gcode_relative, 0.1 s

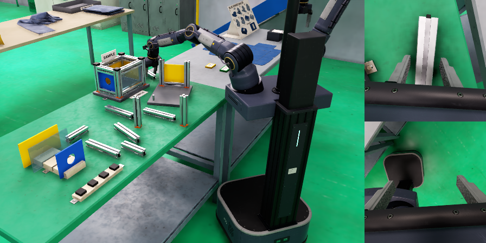R 333 -295 351, 0 0 -100, 0 -100 0, 110. L 678 503 27, 27 8 -96, 28 -96 0, 52. Base. Camera -1457 961 888, 83 -26 -49, -30 -95 0

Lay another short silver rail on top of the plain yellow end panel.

G4 P0
